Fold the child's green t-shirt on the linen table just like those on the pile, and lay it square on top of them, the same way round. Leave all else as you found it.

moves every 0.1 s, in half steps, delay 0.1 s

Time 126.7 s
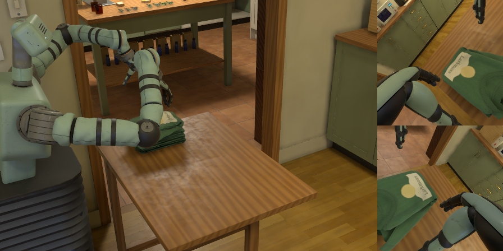C527 R456667631474596492573525564080t512490603i517588605m503590606e455659557 L431667681478596484405475479081t512510603i518411604m503411605e354620723

R455484459497498498500e505476465 L441482485502502501500
R456484461e504474467 L444486485503502502500
R456486461497498501500e503476469 L446488486
R459488463497498501500e501480471 L448490485502502501500
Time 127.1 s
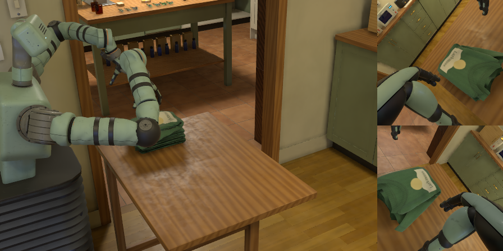C527 R448665623476597490573524564080t512490603i517588605m503590606e456655550 L420665678478597486405476480081t512510603i518411604m503411605e348617724

R461490467498498499500 L453490485502502501500
R462492470 L456492487502502501500
R467494473 L460494490502500501500
R482496484 L476496493502500501500
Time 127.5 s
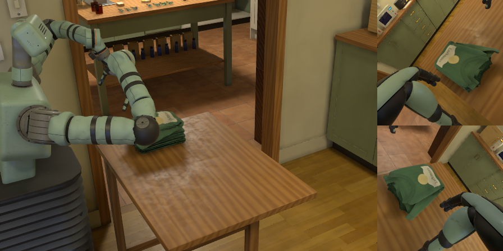C527 R439664615478597489572524565080t512490603i517588605m503590606e456649542 L409663676479597488405477480081t512510603i518411604m503411605e339615725

R494496494
hold
R500498500498500499500
hold
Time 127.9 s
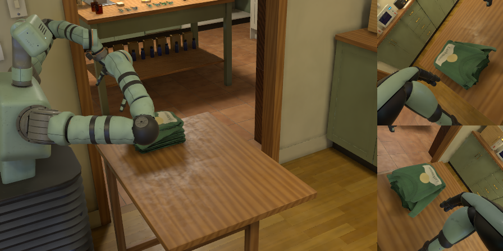C527 R439664615478597488572524565080t512490603i517588605m503590606e456648542 L408664675478597488405476480081t512510603i518411604m503411605e339615725

R497496498 L497496498
hold
hold
hold
R500498500 L501498498
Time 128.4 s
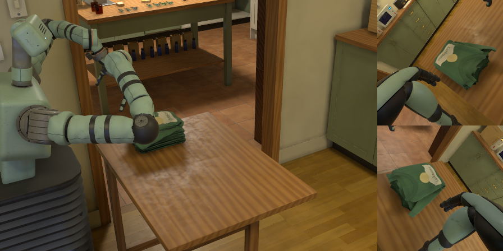C527 R439663615478597488572524565080t512490603i517588605m503590606e456647542 L408663675478597488405476480081t512510603i518411604m503411605e339615725

hold
hold
hold
R504506500504502498500t500509501i500494500m500495499
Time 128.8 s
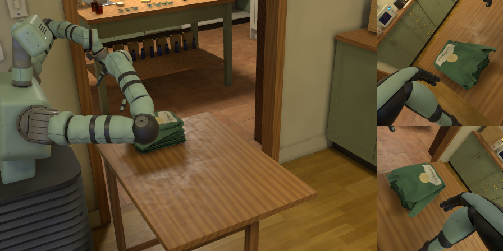C527 R439663615478597488572524565080t512490603i517588605m503590606e456648542 L409664675478597488405476480081t512510603i518411604m503411605e339615725

R511518502507502497500t500515501i500489501m500489500
R512524503508504498500t500515501i500488500m500488500e496552500
R511528505509506496500t500512500i500489500m500488500
R513532506509506494500t500511500i500489500m500488500
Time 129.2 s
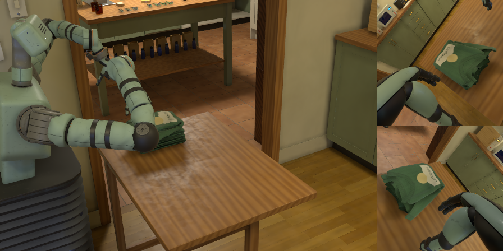C527 R442669616480598495575519564057t513506605i517574605m503577605e455657542 L409664675478597488405476480081t512510603i518411604m503411605e339615725

R513534506510506495500t500506500i500490500m500488500
R513536506510506495500t500505500i500495500m500495500 L498496499
R513538506510506495500i500497500m500495500e480574502
R513540506510506495500t501508499i500495499m500498499e475580503
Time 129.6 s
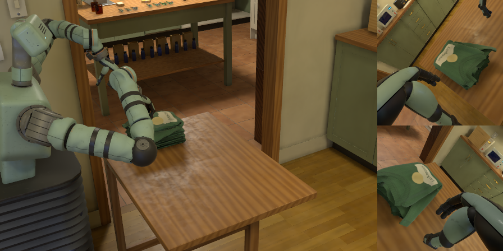C527 R445676618483599502578512562041t513512605i517566605m503567605e453666541 L409663675478597488405476480081t512510603i518411604m503411605e339615725

R511542505511506493500t500501500i500499500m500498500e468580502
R510542503513506494500t500506499i500496499m500497499e462580501
R507542504513506494500t500498500i500502500m500500501e456578499
R505542503511508493500t500498500e453574500
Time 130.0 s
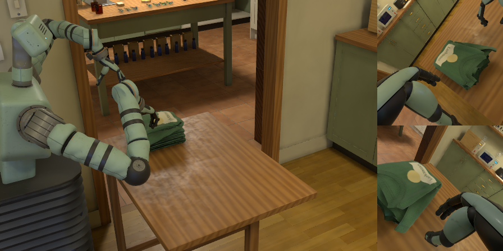C527 R448686620487598512581504559033t513517604i517562605m503564605e446683541 L409663675478597488405476480081t512510603i518411604m503411605e339615725

R506542501511508493500m500501500
R503542502510506495500
R501540503510506495500
R500540504509504494500
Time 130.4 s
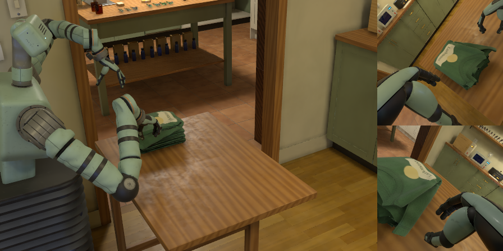C527 R450696621492598520584496554037t513515604i517565605m503565605e436698540 L409663675478597488405476480081t512510603i518411604m503411605e339615725

R497536505508504495500
R496534507507504497500
R495532509507504497500
R494528506507504497500
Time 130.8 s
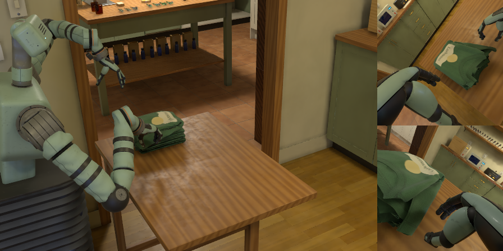C527 R450706623496596526585490551037t513515604i517565605m503565605e426707537 L409663675478597488405476480081t512510603i518411604m503411605e339615725

R493522503505502496500
R496512502
hold
hold
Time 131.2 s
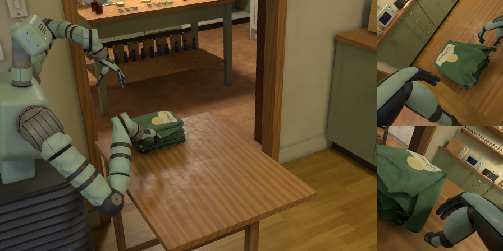C527 R449709624498596528586487550037t513515604i517565605m503565605e424709536 L409663675478597488405476480081t512510603i518411604m503411605e339615725

hold
R496494502500502500500
R493494508502504501500
R491494511501506503500
R491492511499506502500
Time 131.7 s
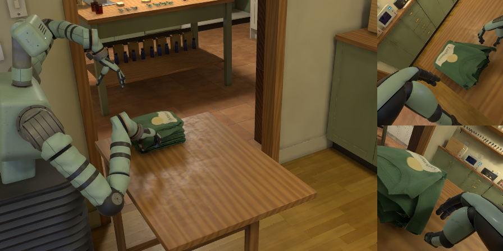C527 R448709625497596529587488548037t513515604i517565605m503565605e423709539 L409663675478597488405476480081t512510603i518411604m503411605e339615725

R493492512500506500500
R493492512500508500500
R492492509499508502500
R492492509498508503500
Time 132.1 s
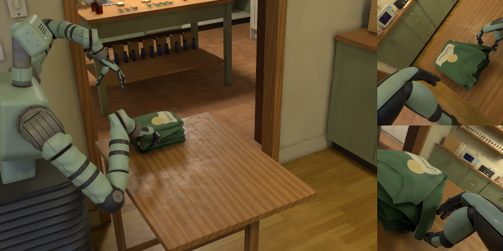C527 R447708628498596528589489543037t513515604i517565605m503565605e423710544 L409663675478597488405476480081t512510603i518411604m503411605e339615725

R492492509498508503500
R493490508500506504500
R494490506500506504500
R494490506497508505500
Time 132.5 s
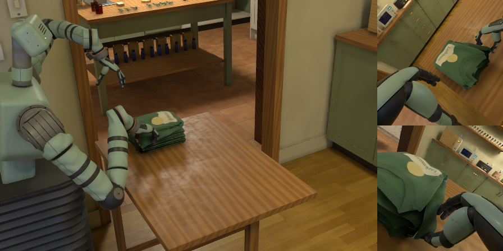C527 R446706630497596528592492538037t513515604i517565605m503565605e422711550 L409663675478597488405476480081t512510603i518411604m503411605e339615725

R494492506497508505500
R496492507498508503500
R496492507500508504500
R495492504500508504500
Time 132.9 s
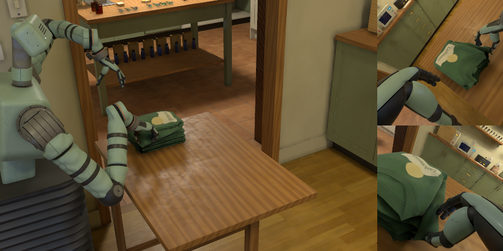C527 R445705631495596526594496533037t513515604i517565605m503565605e420712556 L409663675478597488405476480081t512510603i518411604m503411605e339615725

R495492504498508503500i501500500
R492494505498508503500
R492494505499506502500i501500501
R493494503499506502500e503496511
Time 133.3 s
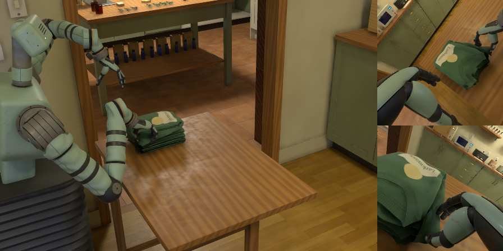C527 R444704633493596526596499528038t513514604i518565605m503565605e418713561 L409663675478597488405476480081t512510603i518411604m503411605e339615725

R496496502499508502500e509494505
R496496502501506503500i500499500e509494505
R495496501501506503500e509494505
R496496500e508494502
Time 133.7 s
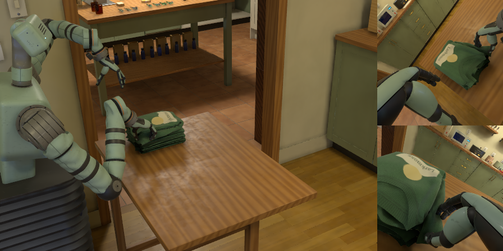C527 R443704634493596526597501522038t513514604i518565606m503565605e418712563 L409663675478597488405476480081t512510603i518411604m503411605e339615725

R497496501500502500500e506496501
R498496499e504496500
hold
hold
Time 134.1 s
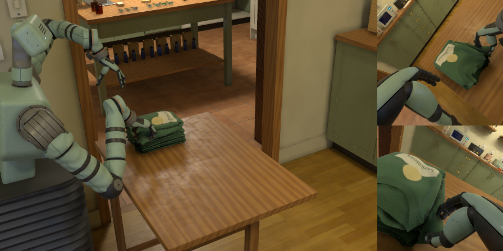C527 R443704634493596526598501520038t513514604i518565606m503565605e419712563 L409663676478597488405476480081t512510603i518411604m503411605e339615725

R496500500499502497500
R495500501500506496500i499500499
R495498501500508496500e502498504
R493498503501510498500
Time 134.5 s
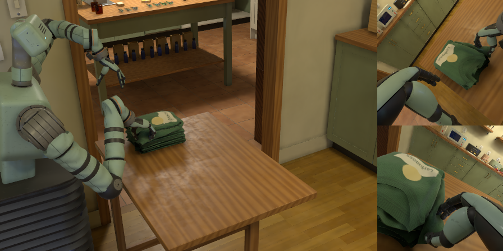C527 R442704634497597526599499517038t513514604i517565605m503565605e418712564 L409663675478597488405476480081t512510603i518411604m503411605e339615725

R493498503501510498500
R493498503500512500500i500499500e488502516
R493498503500512500500
R493498503500512500500m501499500
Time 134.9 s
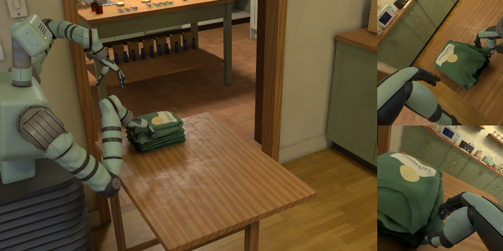C527 R441704636499597526600498508038t513514604i517565605m503565605e415713567 L409663675478597488405476480081t512510603i518411604m503411605e339615725

R495498501500510500500i501499500m501499501
R496498500500508500500
Ri501499501
hold
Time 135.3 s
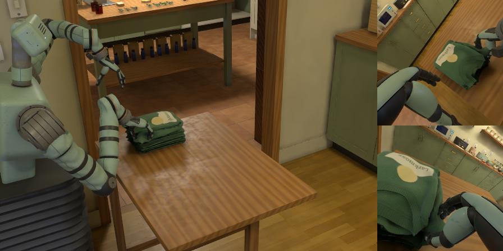C527 R441704636501597526600498502038t513514604i518565605m504566606e412714570 L408663675478597488405476480081t512510603i518411604m503411605e339615725

R498498499500500500500
Rm499498500
hold
Re534486486
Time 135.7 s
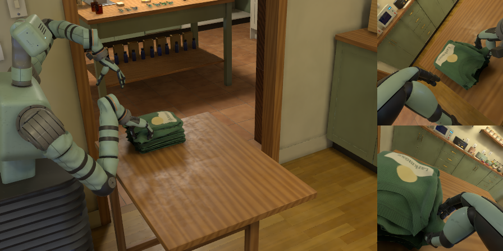C527 R441704636501597526600498502038t513514604i518564606m503565606e411714571 L409663675478597488405476480081t512510603i518411604m503411605e339615725

Ri499499499e565472474
Re578460468
R498498499i499500499m500498499e588446467
Re597426467
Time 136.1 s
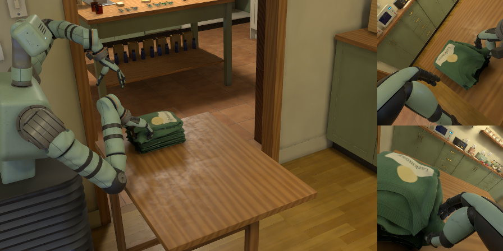C527 R441704636502597526600497502037t513514604i517564605m503565605e427706565 L409663675478597488405476480081t512510603i518411604m503411605e339615725

Re599406468
R499494497t500493500i500506500m500505500e576412478
R499488497t500486500i500514500m501512500e543444491
R498482496t500480500i500517501m501520500e524466498
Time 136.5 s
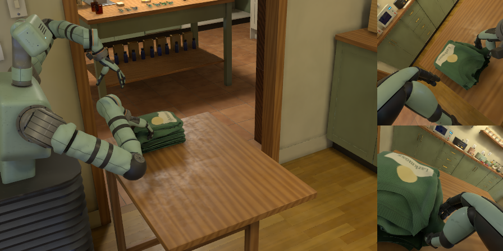C527 R441704636502597526600498502048t513509604i517570605m503569605e443689560 L409663675478597488405476480081t512510603i518411604m503411605e339615725

R498480496t500482499i500517500m500519500e519470500
R500478496t500487498m500514500e524456498
R500476496i501507499e534434495
R502474492500498500500e533430492
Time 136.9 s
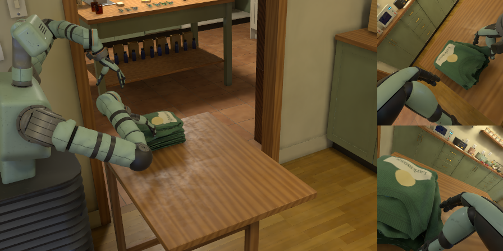C527 R441700636501597526600498502080t513491604i517587605m504588605e447682560 L409663675478597488405476480081t512510603i518411604m503411605e339615725

R501470491499496502500t500499500e522444490
R500468488498492503500e514460488
R502464485494482506500e513466478
R504464481493476508500e510472471
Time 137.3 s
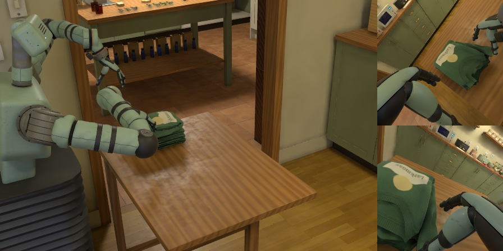C527 R442694634499597525600500507080t512489603i518588605m504589605e452669558 L409663676478597488405476480081t512510603i518411604m503411605e339615725

R504462479493476508500e505482468
R501462475494476506500
R500462472492474505500
R501462471491474506500
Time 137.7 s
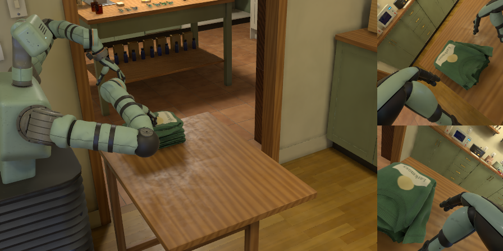C527 R442686628489598517596506528080t513489603i518588605m504590605e454663549 L409663675478597488405476480081t512510603i518411604m503411605e339615725

R503464472491476506500
R505466473491476506500
R502468473491478506500
R502470473491480504500e499490483
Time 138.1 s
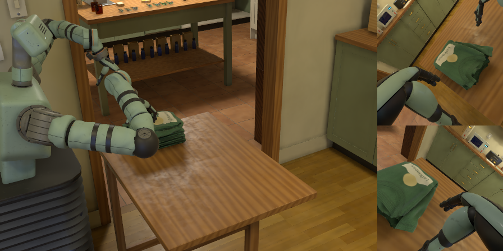C527 R443679622482598509589512543080t513489603i518588605m504590605e455660544 L409663675478597488405476480081t512510603i518411604m503411605e339615725

R502472473491480504500e499492486
R502474473491480504500e499488483
R502474473491482504500e500486481
R501474475492484502500e498488487
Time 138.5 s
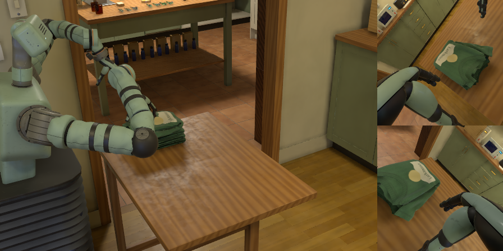C527 R444673616479598498580519556080t513489603i518588605m504590605e454656538 L409663675478597488405476480081t512510603i518411604m503411605e339615725

R503478476492484502500
R502482478492486502500
R501484479493488503500
R500486484496490502500
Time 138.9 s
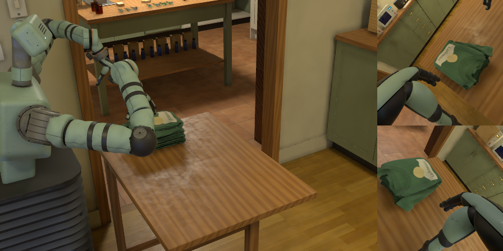C527 R444670611478597491574523563080t513489603i518588605m504590605e454654536 L409663675478597488405476480081t512510603i518411604m503411605e339615725

hold
hold
hold
R496500507501492498500t500505501i500494500m500494500
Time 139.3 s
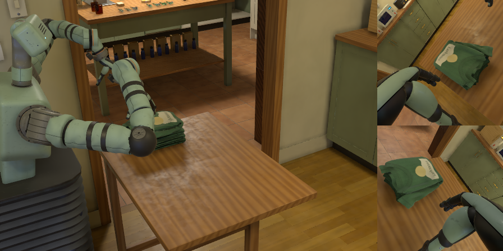C527 R445669610477597489572524565080t513489603i518588605m504590605e454653534 L409663675478597488405476480081t512510603i518411604m503411605e339615725

R494504513505484496500t500511501i500489500m500489500
R494506517506480494500t500511501i500488500m500488500
R494508517506478494500t500513500i500489500m500488500
R495508520509476494500t500510500i500494500m500490500e495554527
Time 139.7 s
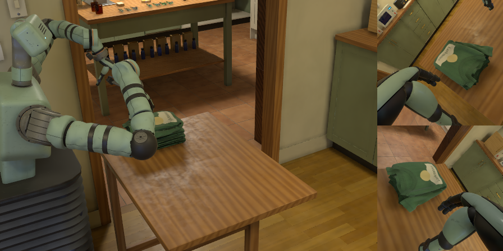C527 R444670613482598490564520574064t513500605i518576605m504578605e454658537 L409663675478597488405476480081t512510603i518411604m503411605e339615725

R494510522510474492500t500505500i500495500m500495500e491562530
R493514524508472491500i500499500m500499500e489560530
R493516524508470491500t500508500i500494500m500498500e483560532
R493516524510468492500t500502500i500499500e479566531
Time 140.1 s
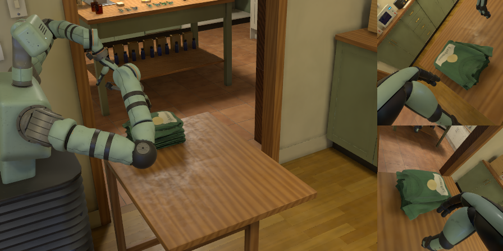C527 R443673618489599493548511587051t513507605i518570605m504572605e452669542 L409663675478597488405476480081t512510603i518411604m503411605e339615725

R493516524510468492500t500506500i500496500m500497500e474566536
R493520526510466492500t500498500i500502500m500499500
R493520526510466492500
R494522525511466493500
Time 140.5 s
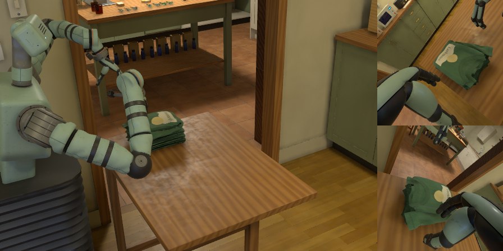C527 R443678625497600499522501598046t513510605i518569605m504569605e445686552 L409663675478597488405476480081t512510603i518411604m503411605e339615725

R494522525511466493500
R495524527512466496500e456554541
R497526531513466498500e454550545
R497528531512466500500e459540541
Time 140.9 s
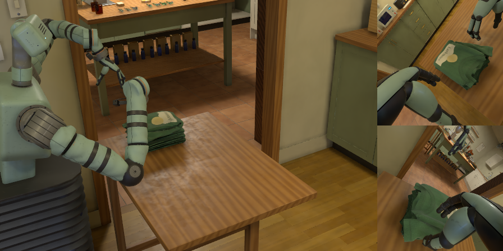C527 R442684632499600508495492600047t513509605i518569605m504569605e436698560 L409663675478597488405476480081t512510603i518411604m503411605e339615725

R499528529511466502500e462530536
R499528525511468502500e467524531
R498528520510470499500
R497528512510474499500e486512508
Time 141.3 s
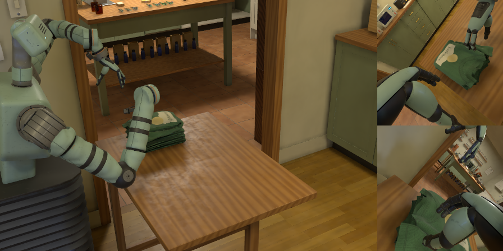C527 R442691638495599514473485595047t513509605i518569605m504569605e430702565 L409663676478597488405476480081t512510603i518411604m503411605e339615725

R500526504507478500500e495506492
R500524500503486499500e495506492
R498522499500492500500
R497522498500494500500
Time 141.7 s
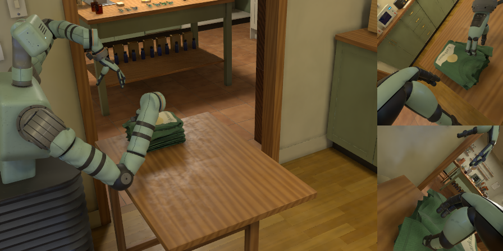C527 R442698640492598517459481589047t513509605i518569605m504569605e428705565 L409663675478597488405476480081t512510603i518411604m503411605e339615725

R497520498500494500500
R497518498500496500500
R497514498500496500500
R498506496
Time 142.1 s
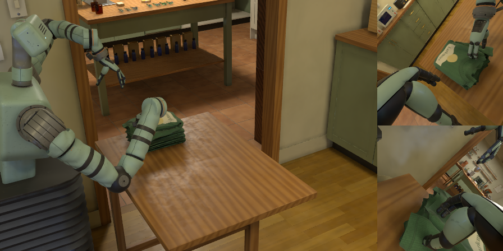C527 R441702640492598517456481588047t513509605i518569605m504569605e426707565 L409663675478597488405476480081t512510603i518411604m503411605e339615725

hold
hold
hold
R498492499t500506500i500494500m500494500
R498486499t500511500i500489500m500489500
